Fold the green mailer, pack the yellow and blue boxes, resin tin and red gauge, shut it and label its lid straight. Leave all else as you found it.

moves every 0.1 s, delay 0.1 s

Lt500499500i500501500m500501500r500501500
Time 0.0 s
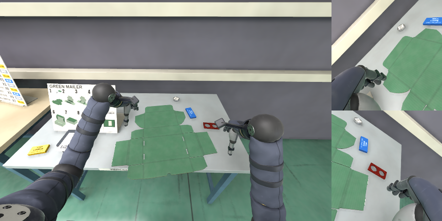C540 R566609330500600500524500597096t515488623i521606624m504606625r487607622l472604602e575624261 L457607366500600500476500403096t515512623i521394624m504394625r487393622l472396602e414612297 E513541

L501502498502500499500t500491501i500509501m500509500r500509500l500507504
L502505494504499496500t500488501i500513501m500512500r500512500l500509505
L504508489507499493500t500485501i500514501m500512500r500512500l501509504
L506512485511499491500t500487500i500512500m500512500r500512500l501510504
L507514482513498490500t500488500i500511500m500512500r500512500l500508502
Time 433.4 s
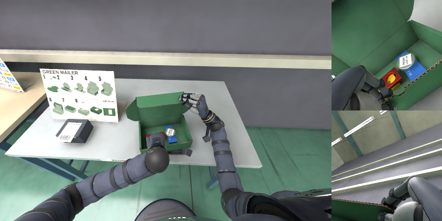C548 R518598355412490546502401483000t515542624i522554625m504554626r490542556l478542551e559632263 L493639317499599511513511401000t517461624i523449625m503449625r488449621l474449609e424622265 E490548

R501507502508500501500m500482489
Rm501480488
Rm500481489
Rm499485492
R500502500499499499500t497521490i498486493m499489494 Lt499476489i497514493m501507496
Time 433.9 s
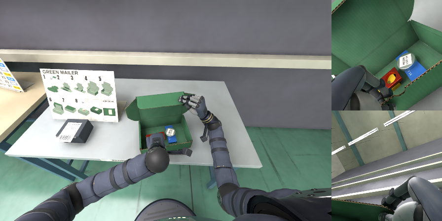C548 R518599356412486545503403476000t514542624i523554625m504553626r490542556l478542551e557632266 L493639317499599511513511401000t517461624i524449625m503449625r488449621l474449609e424622265 E490548

R500499500494499499500t498508497i499495498m500496498 Lt499492497i498504498m500502499r500501500
R501496499488499498500t500499500i499501500m502500500 Lt500501500i499499500m500499500r500499500l500499500
R501493498485499497500t499498500i500502500m500502500 Lt500501500i498497500m500497500r500497500l500497500
R500493499484500497500t499497500i500503500m501502500e515502486 Lt500502500i500497500m500496500r500496500l500496500
R500493500484500498500t500496500i499503500m500503499e522500487 Lt500503500i500496500m500496500r500495500l500495500
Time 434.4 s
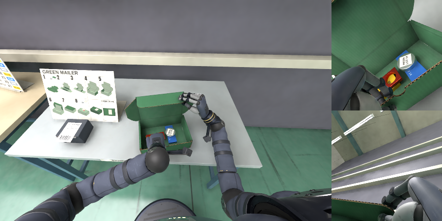C548 R518597355412498547500400496003t515539624i523558626m507557627r490542556l478542551e562633260 L493639317499599510513511401002t517464624i524446625m503446625r488446621l474447609e424622265 E490548

R500493500484499498500t500488500i500511499m500511498r500500503l500499504e524498490 Lt499511500i499488500m500488500r500492500l500488500
R499493500484499498500t500481500i500519499m500517498r500499504l500499503e522497493 Lt499518500i499481500m500482500r500482500l499483501
R499493501486500498500t500479500i500525498m499524498r500500505l501498505e521497495 Lt499519500i499480501m501480500r500478500l499482501
R499493501488500499500i500521498m499514500r500499505l500500503 Lt499512500i498486500m501486500l500487500
R500494501491500499500i500506500m500504501r500500503l500500503 Lr500492500l500489499
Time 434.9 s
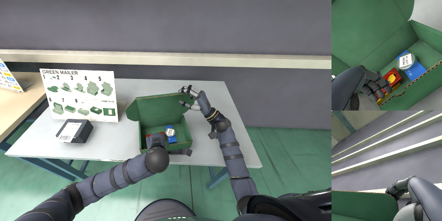C548 R518593356411514544497403523052t515517624i523586624m506582624r490542562l479540556e573631256 L493639317499599510513510401046t516484624i522423626m504423625r488423621l473425610e424622265 E490548

R500497500495500499500i501494501m500498501r500500502l500500502
Rr500500502
Ri500494501l500500501
Rl500500501
R501500499i500499500r500499501 L500498500
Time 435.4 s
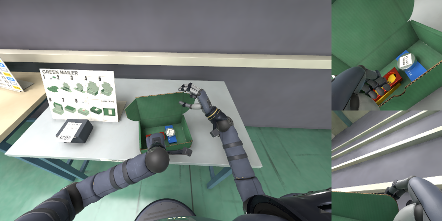C548 R518593356412516544496404528051t515514624i524579625m506580625r490541565l478540558e576631256 L493639317499599510513511401050t515486624i521421625m504421625r488420621l473418609e424622265 E490548

R509497496r500499501l501499501 L500490499
R517493493499500500500 L499480498e503495509
R524491492497499500500 L494472498500500497500e497494509
R526492495494497501500 L487470500499501494500
R521495502490495501500 L477477502498502490500
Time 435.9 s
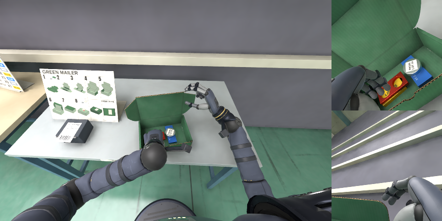C548 R527590353411518541496405532051t515514624i524579625m506580625r490540566l479539559e584628254 L490628316503599510513509401050t515486624i521421625m504421625r488420621l473418609e422620268 E490548

R515498508487494502500 L469484505498502487500
R511500511486494502500 L464489505498503485500
R510500512486494501500 L464490505499503484500
R511500513486493501500e525482516 L464490504499503483500e455488469
R511501513485493502500e523481516 L465490505498503484500e456484468
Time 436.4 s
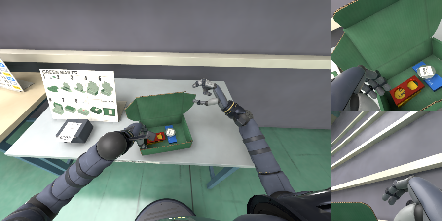C548 R534589358406524525493417555051t515514624i524579625m506580625r490540566l479539559e598620261 L473621319531595506509503400050t515486624i521421625m504421625r488420621l473418609e401617255 E490548

R511502513485493502500 L466490506498503484500
R511501513485494501500 L468491508498502484500
R511501512485494501500 L471493510498502484500
R511501512486493501500 L475495513498503484500
R511501513486493502500 L477497515498503484500
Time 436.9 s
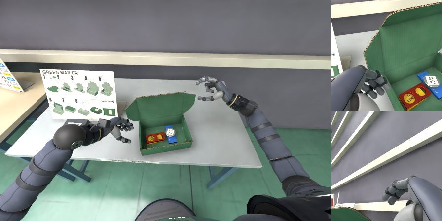C548 R540591364403525505487435575051t515514624i524579625m506580625r490540566l479539559e606611269 L458617324558581499504497400050t515486624i521421625m504421625r488420621l473418609e385609241 E490548

R511501513485494502500 L478497517499502483500
R510502512485494501500 L479497516499502483500
R509502512485493501500 L479497516498503484500
R506504513485493501500 L479497516498503484500
R502506514486494501500 L480497516498502484500
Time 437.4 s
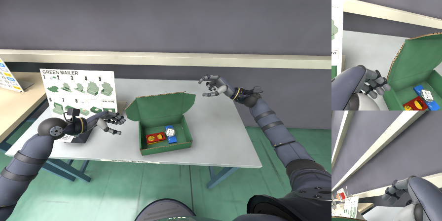C548 R545592370403520486478458588051t515514624i524579625m506580625r490540566l479539559e609603279 L447614333580560494497493400050t515486624i521421625m504421625r488420621l473418609e382607238 E490548

R497508515486494501500e496490521 L480497516498502484500
R493510515485494501500e492491523 L482497517498503484500
R491512515485493501500e487493524 L487497520498503484500
R490513516486493502500 L495499523498503484500
R491513516486494502500 L503500527498503484500
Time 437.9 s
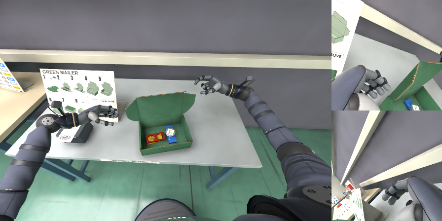C548 R542597378405511469468482593051t515514624i524579625m506580625r490540566l479539559e603599292 L440611343594533487489492401050t515486624i521421625m504421625r488420621l473418609e389611247 E490548

R490512515485494501500 L508500529499502484500
R489513514486494501500 L510500530499502484500
R488514513487494501500 L512501530498503485500
R482518508490495501500 L517501528498502486500
R478521503493497500500 L521501525498501489500
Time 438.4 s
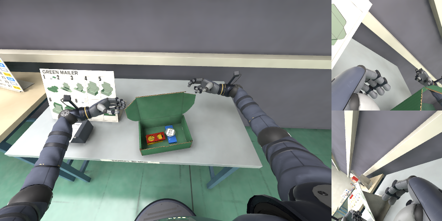C548 R535604384409499458458504591051t515514624i524579625m506580625r490540566l479539559e591596304 L446610358598503481482493402050t515486624i521421625m504421625r488420621l473418609e404613265 E490548

R479520498 L523500516499501494500
R483515496499500500500 L521499508500500498500
R490509496 L513500502
hold
R499500500 L500501500
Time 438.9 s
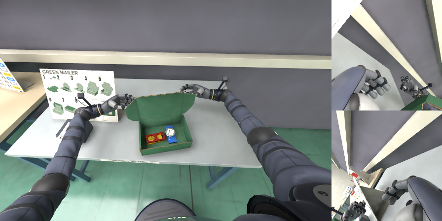C548 R528611383410498457457507590051t515514624i524579625m506580625r490540566l479539559e586599305 L455610363598498481481493402050t515486624i521421625m504421625r488420621l473418609e410614270 E490548

hold
hold
R502499497500498500500 L501499498500501500500
R504499494500497500500 L502499496500503500500
R505499492500497500500 L503499495500503500500
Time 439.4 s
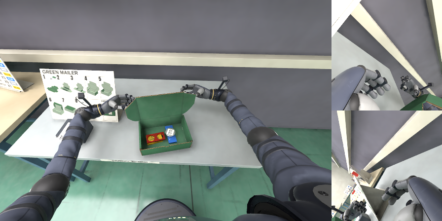C548 R529611382411498455455507589051t515514624i524579625m506580625r490540566l479539559e586599304 L455610363598498479479493403050t515486624i521421625m504421625r488420621l473418609e410614270 E490548

R504499491500496500500 L504499494500503500500
R503499492500496500500 L504500494500503500500
R502499492500497500500 L504500495500503500500
R501499491500497501500 L505500496500503499500
R501499490500496501500 L505499496500503499500
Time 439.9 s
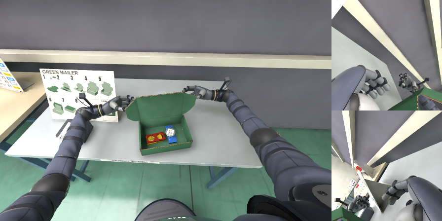C548 R530611377414497449449507586050t515514624i524579625m506580625r490540566l479539559e588600303 L457610360596497474473493404050t515486624i521421625m504421625r488420621l473418609e410614270 E490548

R500500490500496500500 L506499496500503500500
R498499490500497500500e505499497 L506499496500503500500
R497499490500497500500e505500497 L506499496500503500500
R497499490500496500500e503501498 L506499496500503500500
R496499491500496501500e502502498 L506500497500503500500
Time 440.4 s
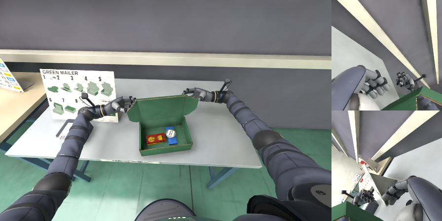C548 R529610372418497443443507582050t515515624i524579625m506580625r490540566l479539559e590600301 L460610357595497468468493405050t515486624i521421625m504421625r488420621l473418609e411614270 E490548

R495499492500497501500 L506500498
R497500495500498500500 L504500498500501500500
R499500497
hold
R500500500
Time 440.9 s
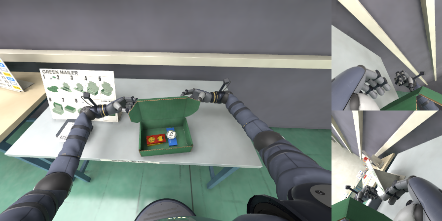C548 R528610369419497441441507580050t515515624i524579625m506580625r490540566l479539559e591600301 L462610357594497466466493406050t515486624i521421625m504421625r488420621l473418609e411614271 E490548

hold
hold
hold
R505500503501503499500
R510499505501506499500
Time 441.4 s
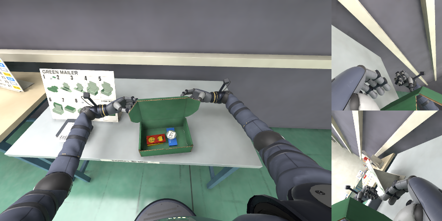C548 R529610370418497442442506581050t515515624i524579625m506580625r490540566l479539559e591600300 L462610357594497466466493406050t515486624i521421625m504421625r488420621l473418609e411614271 E490548

R518499505501509498500
R524499505502512498500
R527499504502513498500
R526499501502514497500
R523499497502514497500
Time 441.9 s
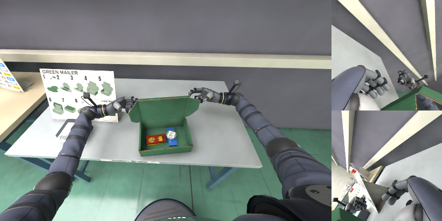C548 R541610373408503461461506592050t515514624i524579625m506580625r490540566l479539559e602601291 L462610357594497466466493406050t515486624i521421625m504421625r488420621l473418609e411614271 E490548

R520498492503514498500
R514498484503515498500
R507498476502515497500
R502497473502514497500e523499455
R498497476502513498500e515499462
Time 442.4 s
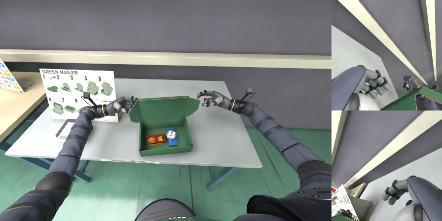C548 R547609365401510488488503599050t515514624i524579625m506580625r490540566l479539559e616601269 L462610357594497466466493406050t515485624i521421625m504421625r488420621l473418609e411614271 E490548

R488499486501508499500
R480501494
R480503499
R485502500
R492501499
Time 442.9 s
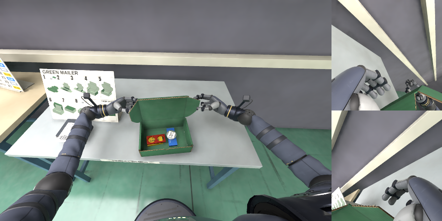C548 R539610361401511495495502600050t515514624i524579625m506580625r490540566l479539559e616602265 L462610356594497466466493406050t515486624i521421625m504421625r488420621l473418609e411614270 E490548

hold
hold
hold
Rt500504500i500496500m500496500
Rt500505500i500495500m500495500
Ri500495500m500495500
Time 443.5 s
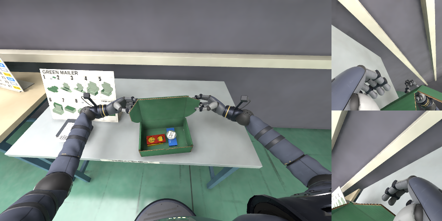C548 R538610361401510495495502600044t515517624i524576625m506576625r490540566l479539559e616602265 L462610357594497466466493406050t515485624i521421625m504421625r488420621l473418609e411614271 E490548

Rt500504500i500495500m500495500
Rt500504500i500496500m500495500
Rt500504500i500496500m500495500
Rt500504500i500496500m500495500
Rt500504500i500496500m500495500
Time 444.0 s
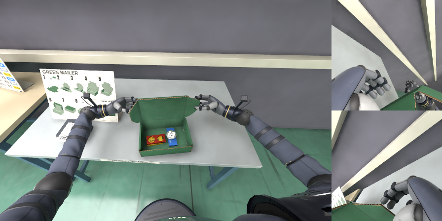C548 R538610361401511495495502600031t515523624i524569625m506569625r490540566l479539559e616602265 L462610357594497466466493406050t515485624i521421625m504421625r488420621l473418609e411614271 E490548

Rt500504500i500496500m500495500
Rt500504500i500496500m500495500
Rt500505500i500496500m500495500
Rt500505500i500496500m500495500
Rt500505500i500496500m500495500
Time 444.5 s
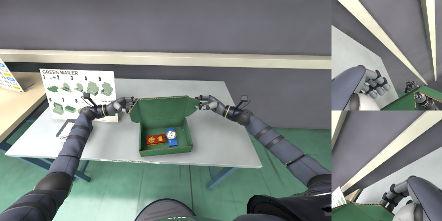C548 R538610361401511495495502600017t515530624i524563625m506561626r490540566l479539559e616602265 L462610357594497466466493406050t515485624i521421625m504421625r488420621l473418609e411614271 E490548

Rt500505500i500495500m500495500
Rt500505500i500495500m500494500
Rt500505500i500495500m500494500
Rt500505500i500495500m500495500
Rt500505500i500495500m500500499
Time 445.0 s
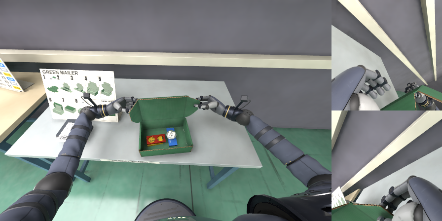C548 R538610361401511495495502600003t515537625i524556625m506553626r490540566l479539559e616602265 L462610357594497466466493406050t515486624i521421625m504421625r488420621l473418609e411614271 E490548

Rt500501500i500495500
Rt500508497i499497498m500494497r500500499
Rt501516493i498494496m499490496r500500497l500500498
Rt502523490i497491495m499488495
Rr500500497l501500497
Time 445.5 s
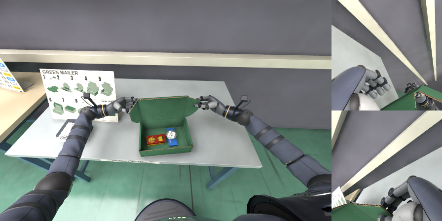C548 R538610361401511495495502600000t515540624i523553624m506552625r490540564l479539558e616602265 L462610357594497466466493406050t515486624i521421625m504421625r488420621l473418609e411614271 E490548

Rt503521491m499488494r500500497
Rl501501498
R500500499500501500500r500500497l500500498
R500501496500508500500
R500502492500515500500t503521491r500501497l500500498
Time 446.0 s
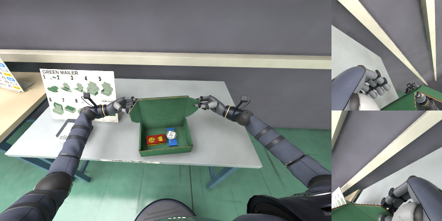C548 R538610360401510503503501600000t515540624i523553624m504552625r490540559l479539554e617602263 L462610356594497466466493406050t515486624i521421625m504421625r488420621l473418609e411614270 E490548

R499502489500518499500
R499501489500519499500
R498501490500519500500r500501498l500501499
R497501490500518500500
R496501490500518500500e506491501
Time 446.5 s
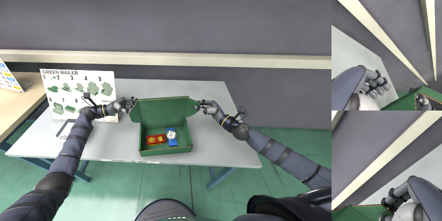C548 R537610356407511534534501594000t515540624i523553624m504552625r490542557l479540552e623595257 L462610357594497466466493406050t515486624i521421625m504421625r488420621l473418609e411614271 E490548

R496501490499519500500m501487493r499501499l500501499e499503500
R495501490499519500500e493512499
R494501491500518500500
R493500492500517500500
R493499492500516500500
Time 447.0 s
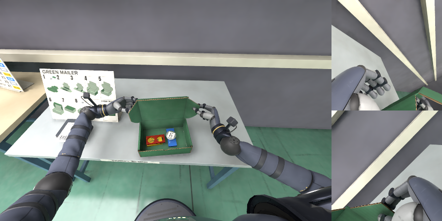C548 R536610352425512565566501575000t516540624i523553624m509552625r490542556l478541551e619601256 L462610357594497466466493406050t515486624i521421625m504421625r488420621l473418609e411614271 E490548

R492500492500516500500 L502500498501501500500
R492500493500517500500 L504499497501503500500
R492500494500517500500t501520492i499492497r500501500 L505499496501503500500
R492500495500515500500 L504499496501502500500
R494499496500509500500m496486492
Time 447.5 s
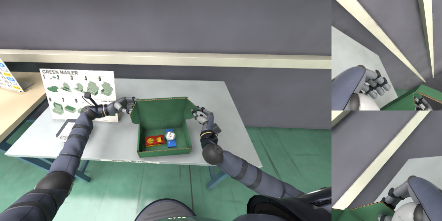C548 R533610350445512583584500555000t516540624i524553625m509553626r490543556l478541551e603618253 L464609355593497463463494407050t515486624i521421625m504421625r488420621l473418609e412614271 E490548

L501500499
R499500500
Lt499500500
hold
hold
R496500498500507500500 L501500499500502499500
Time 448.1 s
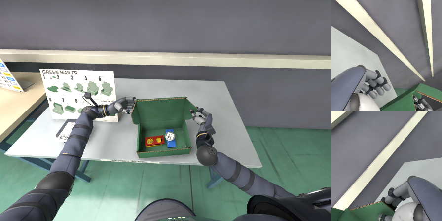C548 R533610349448512584585500553000t516540624i524553625m507553626r490543556l478541551e601619253 L464609355593497463462494407050t515486624i521421625m504421625r488420621l473418609e412614271 E490548

R493500496500513500500t502519492i498492497m497485491 L503500499500504499500
R491500495499514500500 L503500499500505500500
R491500495499515500500 L503500498501505500500
R491499495499515500500m496484490 L504499498501505500500t500499500
R490499496499515499500 L505499498500505500500
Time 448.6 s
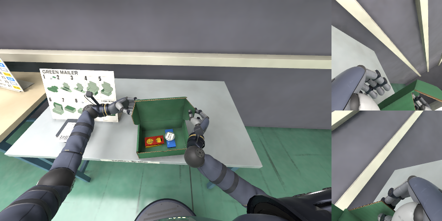C548 R530610347468513594595501532000t516540624i524553625m509553626r490543556l478541551e581629252 L465609354589497455455495411050t515486624i521421625m504421625r488420621l473418609e414612275 E490548

R490499497500515499500 L505500499500506500500
R489501497500515500500 L506500498500506500500
R489501498499515500500 L506500499500506500500t501500500
R489501499499514500500e464503510 L506500499500507500500
R489501500499514499500 L506499499500507500500
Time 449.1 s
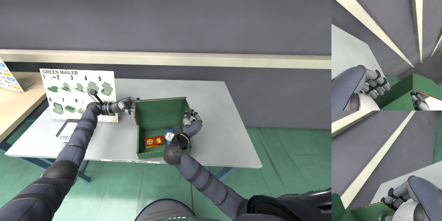C548 R526609346495514599600500505000t515540624i524553625m504553626r490543556l478541551e561633256 L467609353584497445445495416050t514486624i521421625m504421625r488420621l473418609e416608281 E490548

R490501501499515499500 L507500499500506500500
R489501501499515500500 L507500499501506500500
R490501501499514500500e472496516 L507500499501506500500t502498500
R494501501499508500500e486496514 L505500500500504500500
Lt501497500
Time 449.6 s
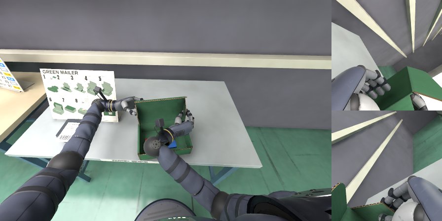C548 R522609346521515597598498479000t515540624i524553625m504553626r490543556l478541551e546632262 L470609352577497436436496424052t515488624i521421625m504421625r488420621l473418609e420604286 E490548

Lt501496500
hold
Lt501495500
Rt503518493 L500500500
R500503498499499500500t502517493i498493497m501485491 L501500497504500500500
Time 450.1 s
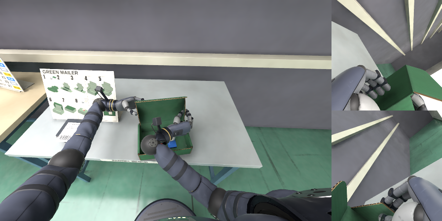C548 R522609346521515597598498479000t515540624i524553625m504553626r490543556l478541551e546632262 L470609351576497435435496424051t515487624i521421625m504421625r488420621l473418609e420604286 E490548

R501505494498497500500t502516494i498494497 L502500493508500501500
R502508491497495500500 L502500490511499502500t501496500
R503509489496495500500t502515494 L502501489513499502500
R503510490495495500500t501515494i498494498 L502502489513499502500
R502510491495494500500 L502501489513500501500e491508488
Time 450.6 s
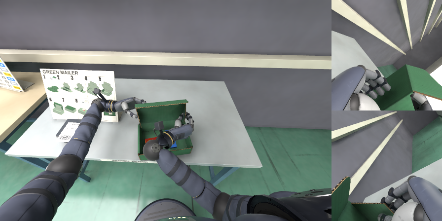C548 R522612342515519597599497485000t516540624i524553624m503552625r490543556l478541551e551634257 L471610347576510436435508424050t516486625i521421625m504421625r488420621l473418609e417608281 E490548

R502510491496495500500 L502502489514500501500t499496499e492507488
R502510491496496500500t499514494 L502502489513500502500
R501507495 L502502494508500501500
R500504499t497514495 L501501499t499496500
hold
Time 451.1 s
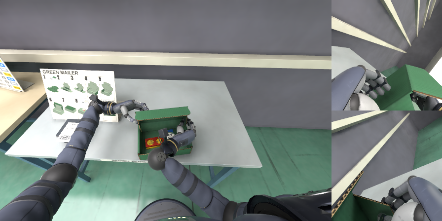C548 R523615338508524597600497492000t517540624i523554625m503552625r490543556l478541551e555634253 L471611342575525439434522428050t516485624i521421625m504421625r488420621l473418609e415611277 E490548

hold
hold
R500503500 L501501500501499500500t498497500
R501506497497500500500t496514494 L502502496505499501500
R501510494496500500500 L502503492510500502500
R501512493496500499500 L502504490513500502500
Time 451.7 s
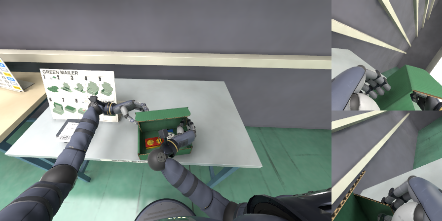C548 R523617336508526596600496492000t516540624i523554625m503551625r490543556l478541551e555634251 L472612340575530441434527430050t515486624i521421625m504421625r488420621l473418609e414612275 E490548

R501513493496500499500 L502505490514500501500
R501512494496500500500t495514495 L502505491513500501500
R501512495496500500500 L501506492512500502500
R501511496496500500500 L501506493510499502500
R500511498496500500500 L502505494509499501500
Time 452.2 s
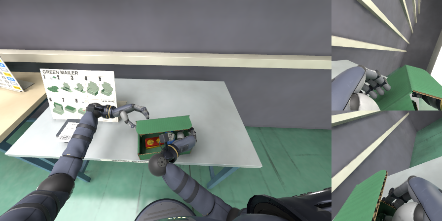C548 R524622333509531595600495493000t516540624i523554625m503551625r490543556l478541551e556634247 L472615335574545450433540437050t515486624i521421625m504421625r488420621l473418609e412616269 E490548

R500508499 L501503497505500500500
Re503500502
L501500501
hold
Rt495514494m502488492 L500500500t500501500i500496500m500496500r500496500l500496500
